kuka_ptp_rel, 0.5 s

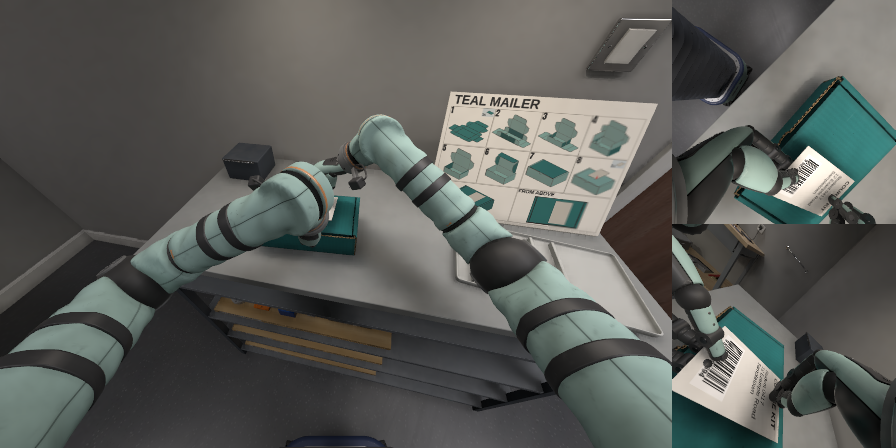R joints 82 23 -32 68 92 -85 8, 647 33 925, 6 12 -99, 46 88 14, 0, tips 11 42 102, 18 37 103, 3 39 104. L joints 76 31 -43 113 97 -139 -62, 557 44 933, 92 -13 -38, 37 -6 93, 0, tips 14 -34 104, 18 -42 105, 3 -42 105. Torso joints 155. Base. Head 0 31. Camera 212 0 1268, 70 0 -72, 0 -100 0

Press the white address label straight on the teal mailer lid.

R: PTP_REL {A1 -0.13, A2 -0.12, A3 -0.05, A4 -0.15, A5 -0.17, A6 0.23, A7 -0.22}
L: PTP_REL {A1 -0.02, A2 -0.04, A3 0.04, A4 -0.07, A5 -0.05, A6 0.01, A7 -0.09}
L: SET_thumb({thumb_x -2.1, thumb_y 18.2, thumb_z 4.9})
L: SET_index({index_x 1.5, index_y -7.8, index_z 3.5})
L: SET_middle({middle_x -0.4, middle_y -4.0, middle_z 2.7})
